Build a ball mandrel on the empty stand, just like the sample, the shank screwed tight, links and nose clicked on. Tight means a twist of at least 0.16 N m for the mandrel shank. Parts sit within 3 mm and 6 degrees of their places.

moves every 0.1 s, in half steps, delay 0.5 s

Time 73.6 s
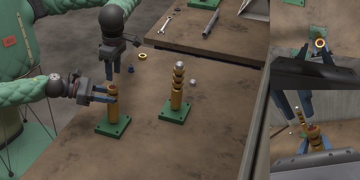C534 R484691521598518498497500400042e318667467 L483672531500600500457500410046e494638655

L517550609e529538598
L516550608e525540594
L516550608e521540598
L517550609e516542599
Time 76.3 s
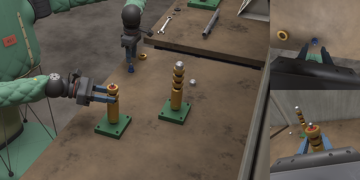C534 R484691521598518497497500400042e318667467 L498711620500600500457500410043e504664746

L498532501500500500460
L499520503500500500460
L498508501500500500460
L500500500500500500476
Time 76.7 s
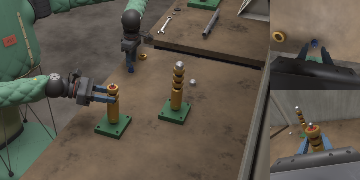C534 R484691521598518497497500400042e317667467 L498719621500600500457500410043e505667746

hold
hold
hold
hold
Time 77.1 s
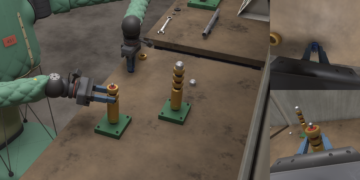C534 R484691521598518497497500400042e318667467 L498724621500600500457500410022e505669746

L498478497
L496452489
L491432459
L486428430e515462421
L483428409
L482430402
L483436404
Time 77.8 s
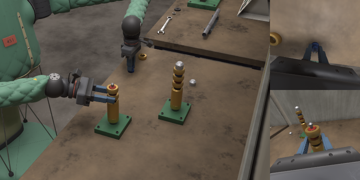C534 R484691521598518497497500400042e317667467 L498721620500600500457500410022e505667745

L483436404e504466392
L482436402e500466393
L483436404e494466391
L483438404e491470393
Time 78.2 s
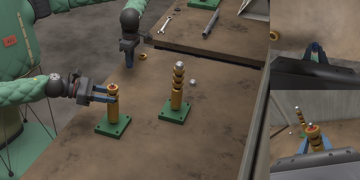C534 R484691521598518497497500400042e318667467 L496707605500600501457501410022e508660727

L481436405e486468396
L481436405e481470396
L482436402e475470390
L483438404e472472392
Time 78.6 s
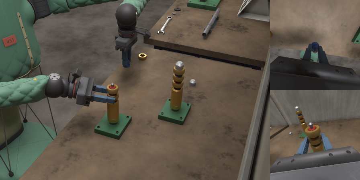C534 R484691521598518497497500400042e318667467 L492695585500600501457501410022e508652706

L482440402e466474390
L481450401e462480391
L480458394e455484383
L482472393e452492380
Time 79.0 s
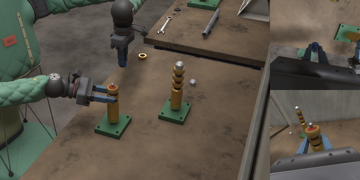C534 R484691521598518497497500400042e318667467 L489682564500600501457501410022e504644685

L481486396e450500386
L486494416e456506405
L488496442e467508432
L496498472e480508461
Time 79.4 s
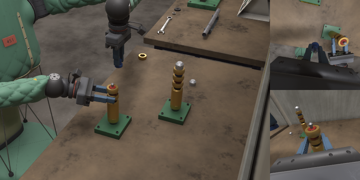C534 R484691521598518498497500400042e318667467 L486671543500600501457501410022e497638664

hold
hold
hold
hold
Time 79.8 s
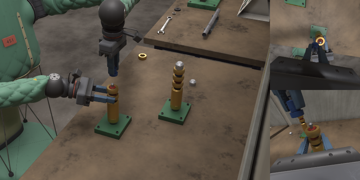C534 R484691521598518498498500400042e318667467 L482669523500600501457501410022e489637646

hold
hold
L500496504
hold
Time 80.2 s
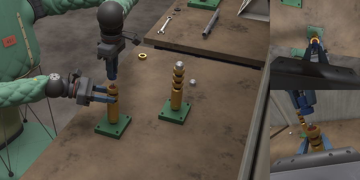C534 R484691521598518498497500400042e318667467 L482669521500600500457500410022e488637645

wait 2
L497512504
L497526504
R499508503 L500532504
R499510503 L499526503
L497520504
L497516502
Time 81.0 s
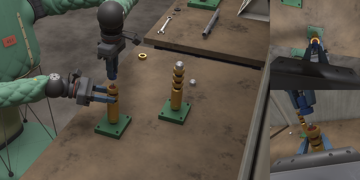C534 R484691521598518498497500400042e318667467 L482669521500600500457500410022e488637645

L499512503
L499510503
L499508503e496508489
L499512503501500502500
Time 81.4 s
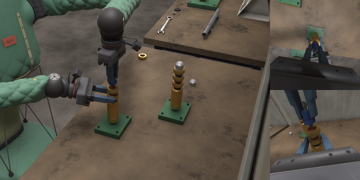C534 R484691521598518498497500400042e318667467 L482675521500600500457500410022e490641646

L499518503
L499522503
L499522503
hold
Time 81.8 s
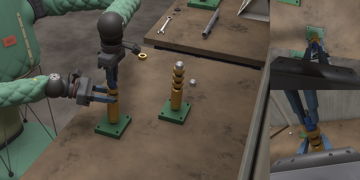C534 R484691521598518497497500400042e318667467 L482678521500600500457500410022e490642646

hold
L499512503
L499508503
L499502503
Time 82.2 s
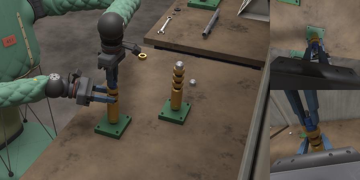C534 R484691521598518497497500400042e318667467 L482678521500600500457500410022e490642646

L499496503
L499494503
L499490503
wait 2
L499494503
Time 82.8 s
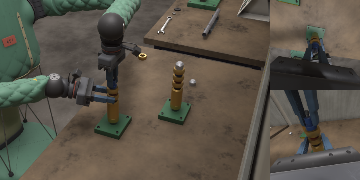C534 R484691521598518497497500400042e318667467 L482679521499600501457500410022e490642646

L499496503500500500515
L499498503
hold
hold
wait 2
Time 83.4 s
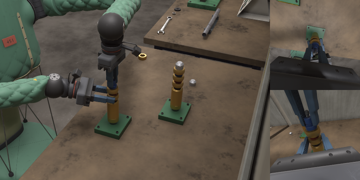C534 R484691521598518497497500400042e318667467 L482678521500600500457500410027e490642646

L499472503
L499446507500500500509e486478492
L503426526e492468507
L510426551500500500517e505470529
L521454582e526490559
L526492604498500501504e542510584
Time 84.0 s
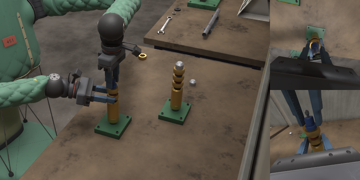C534 R484691521598518497497500400042e318667467 L482678521499600501457500410037e490642646

L527522613e548526595
L527532613500500500500e546530598
L524540608e539534590
L523544606e535538592
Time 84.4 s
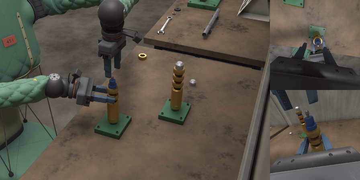C534 R484691521598518497497500400042e318667467 L483665527500600501457500410059e492635654

L523548606e530536595
L525548607
L526550609
L524548605e518542598
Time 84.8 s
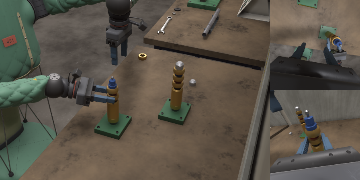C534 R484691521598518497497500400042e318667467 L489669550500600500457500410063e501639676

L524548608e513538601
L524546608e507536599
L524546605e503540597
L524548605e498538599
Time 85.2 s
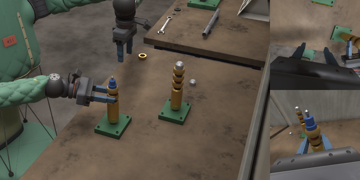C534 R484691521598518497497500400042e318667467 L493679571500600500457500410063e506646698

L524548605
L524546605
L525548607
L525548607e479534601
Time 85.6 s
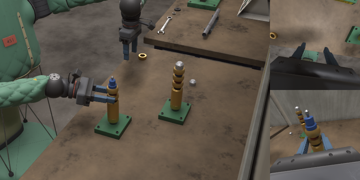C534 R484691521598518497497500400042e318668467 L498690593500600500457500410063e508653720

L524548608
L523548606
L523548604
L524546601e463530589
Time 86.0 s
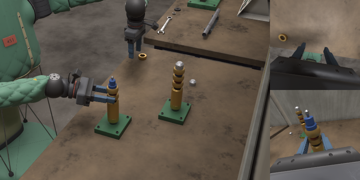C534 R484691521598518497497500400042e317668467 L503700614500600500457500410063e505661742

L518536582
L511522556
L504512528
L500502509
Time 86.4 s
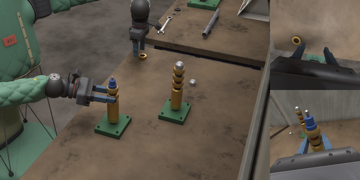C534 R484691521598518497497500400042e317668467 L508710636500600500457500410063e498667764

hold
hold
hold
hold
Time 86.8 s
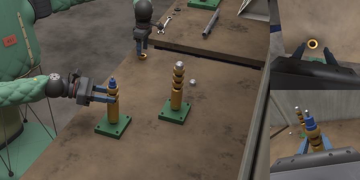C534 R484691521598518497497500400042e317668467 L512717651500600500457500410063e492671776

L499498498
hold
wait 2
L498514501
L498530501
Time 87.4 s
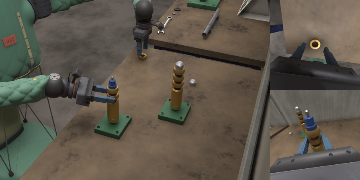C534 R484691521598518497497500400042e318668467 L512718651500600500457500410063e492671775

L498540501
L500536500499500498460
L500522500499500498460
L498508501500500500460
L498500501500500500460
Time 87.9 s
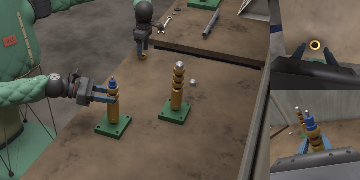C534 R484691521598518497497500400042e318668467 L512721651500600500457500410063e492672775

L498500501500500500490
L498500501500500500490
L498500501500500500490
hold
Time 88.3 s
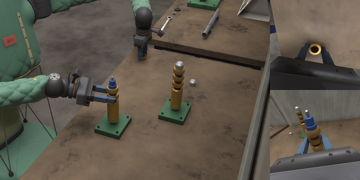C534 R484691521598518497497500400042e317668467 L512726651500600500457500410042e493674776

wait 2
L497476495
L494452485e511478478
L487434457
L480432427
L474436404
L476438399e541466397
L473442398e537464390
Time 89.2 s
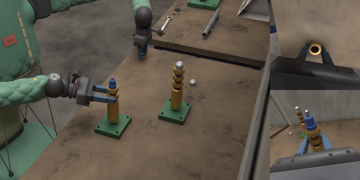C534 R484691521598518497497500400042e317668467 L512722650500600500457500410042e493672774

L475442402e531464391
L475442402
L475442402
L474444400
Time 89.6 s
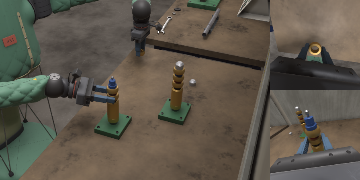C534 R484691521598518497497500400042e318668467 L508709632500600500457500410042e501665758

L474444400e512466390
L475442402e506464391
L474442404e501466392
L475442402e498470389
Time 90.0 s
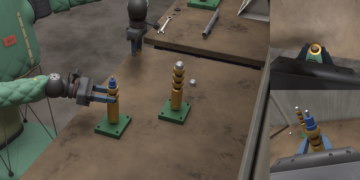C534 R484691521598518497497500400042e318668467 L503698612500600500457500410042e506658737

L475444402e492470392
L475446402e487470390
L475444402e483472391
L476442403e478472391
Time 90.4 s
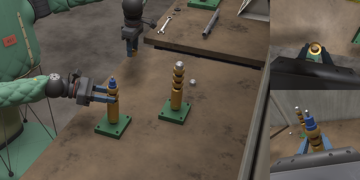C534 R484691521598518497497500400042e318668467 L498687591500600500457500410042e508650715

L475444406e473472394
L476442403e467472392
L475444402e463478388
L475450402e458478391
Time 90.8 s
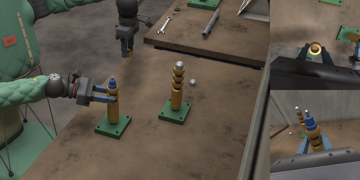C534 R484691521598518497497500400042e318668467 L493676570500600500457500410042e505643693

L473458398e452482385
L476482399e452494389
L476508403e454510393
L481524426e465520417
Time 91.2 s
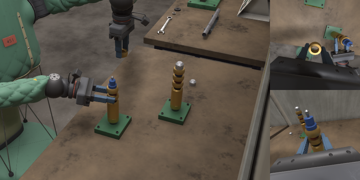C534 R484691521598518497497500400042e318667467 L488665549500600500457500410042e499636672

L489524451e477522442
R499510503500500504500 L496514480
L498504497
hold
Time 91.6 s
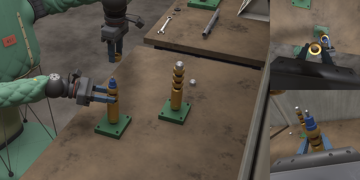C534 R484691521598518497497500400042e318667467 L483661527500600501457500410042e490633651

hold
hold
hold
hold
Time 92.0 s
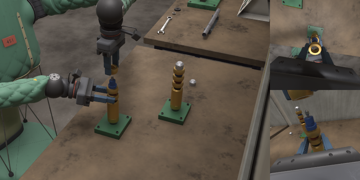C534 R484691521598518498497500400042e318667467 L482664521500600500457500410042e487635645

L500496504
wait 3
L500514504
L500532504
L500540504
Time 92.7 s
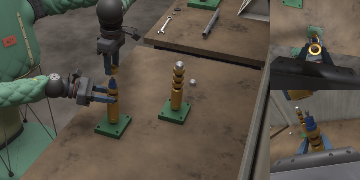C534 R484691521598518498497500400042e318667467 L482664521500600500457500410042e487635645

L499536503
L499530503e502520492
L497524504
L497522504
L499518503
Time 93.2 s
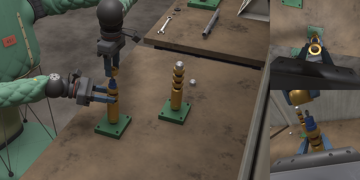C534 R484691521598518498497500400042e318667467 L482669521500600500457500410042e489638646

L499510503
hold
hold
hold
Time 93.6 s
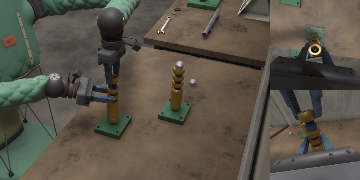C534 R484691521598518498497500400042e318667467 L482675521500600500457500410042e490640646

L499498503500500500515
hold
hold
hold
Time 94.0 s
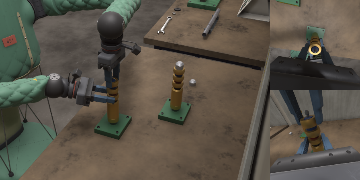C534 R484691521598518498497500400042e318667467 L482678521500600500457500410042e490641646

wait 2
L499474503
L503450505
L513430516e487472498
L531432531500500500496
L556456551500498500500
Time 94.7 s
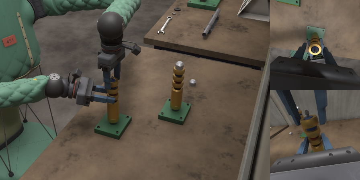C534 R484691521598518498497500400042e318667467 L482678521500600500457500410057e490641646

L575492566500496500494
L584522572e535524558
L578534571500498500500e534528557
L576542570500498500500e534534557
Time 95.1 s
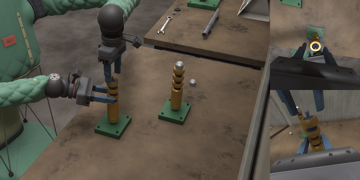C534 R484691521598518498498500400042e318667467 L484668523500600500457500410057e489636648

L574546567500498500500e530536554
L574548567500496500500
L574550567
L576554567
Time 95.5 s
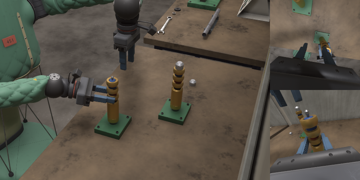C534 R484691521598518498497500400042e318667467 L499668535500600500458500409051e496638662

L575552566500498500500e521538546
L574552567500496500500e518534545
L574550567e516536546
L575552568500498500500e515538544
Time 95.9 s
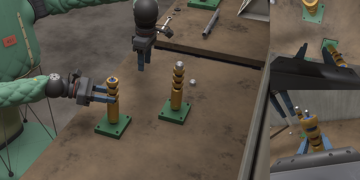C534 R484691521598518498497500400042e318667467 L514677549500600500460500408051e502645675

L574554567500498500500e513540541
L574552567500496500500e512538537
L573550565e510536534
L573550565e509538532
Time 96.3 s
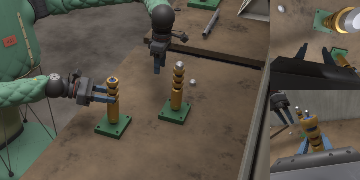C534 R484691521598518498497500400042e318667467 L529689562500600500462500408051e507651687

L573552565500498500500e507534526
L573552565500496500500
L569550562
L556538551499498498500
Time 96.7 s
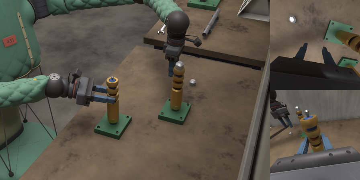C534 R484691521598518498497500400042e317667467 L545700575500600500464500407051e509658698

L537524534
L519512517
hold
hold
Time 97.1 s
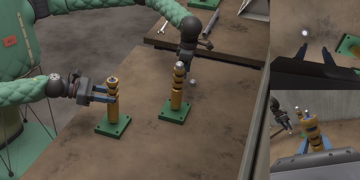C534 R484691521598518498497500400042e317667467 L559711588499600500465500406051e510664706

L498496501
hold
hold
L499516503
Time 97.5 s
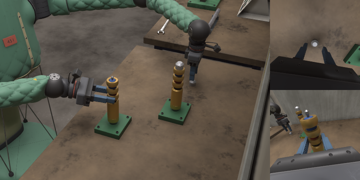C534 R484691521598518498497500400042e317667467 L567716594500600499466499406051e510666709

L498536501e504520482
L498546501e504524482
L498538501500498500460e502518483
L499526503500498500460e501520486
L499508503500500500460
L498500501500500500460
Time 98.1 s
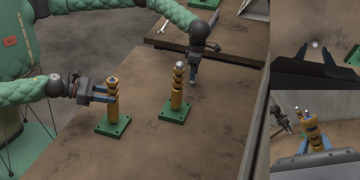C534 R484691521598518498497500400042e317667467 L566718594500600500466500406051e511668709

L498500501500500500490
L498500501500500500490
L498500501500500500490
hold
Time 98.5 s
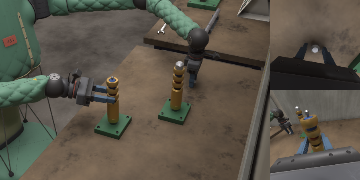C534 R484691521598518498497500400042e317667467 L566725594500600500467500406033e511670709

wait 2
L495476498
L489452492
L467428473
L442426454e495470459
L426424441e495468450
L423432440e493468447
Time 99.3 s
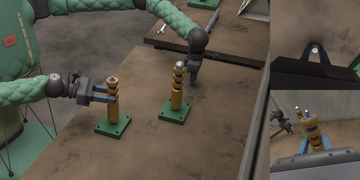C534 R484691521598518498497500400042e317667467 L566725594500600500467500406030e511670708

L424438437e492472440
L423434435e490472437
L421434436e489472435
L422434438
